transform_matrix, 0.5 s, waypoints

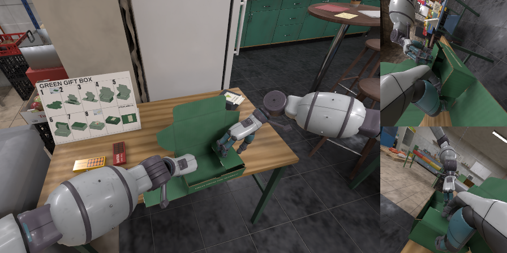R 704 -100 871, -1 25 -97, -5 97 25, 56, tips 21 20 153, 30 96 155, 5 96 156. L 719 117 830, 59 5 -81, -14 99 -4, 2, tips 19 -45 153, 31 -68 155, 7 -69 154. Base. Camera 243 205 1505, 71 -20 -68, -28 -96 -1
right matrix: -0.999 -0.051 -0.007 0.704 -0.051 0.968 0.247 -0.100 -0.006 0.247 -0.969 0.871; gripper: 0.056; thumb: 0.021 0.020 0.153; index: 0.030 0.096 0.155; middle: 0.005 0.096 0.156
left matrix: -0.795 -0.137 0.591 0.719 -0.134 0.990 0.050 0.117 -0.592 -0.039 -0.805 0.830; gripper: 0.002; thumb: 0.019 -0.045 0.153; index: 0.031 -0.068 0.155; middle: 0.007 -0.069 0.154
base: 0.000 0.000 0.000

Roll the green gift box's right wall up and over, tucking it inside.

right matrix: -0.999 -0.040 -0.007 0.705 -0.041 0.974 0.224 -0.102 -0.002 0.224 -0.974 0.863; gripper: 0.053; middle: 0.005 0.090 0.154
left matrix: -0.876 -0.142 0.462 0.709 -0.148 0.989 0.024 0.128 -0.460 -0.047 -0.887 0.885; gripper: 0.041; thumb: 0.022 -0.026 0.153; index: 0.030 -0.089 0.154; middle: 0.006 -0.090 0.154
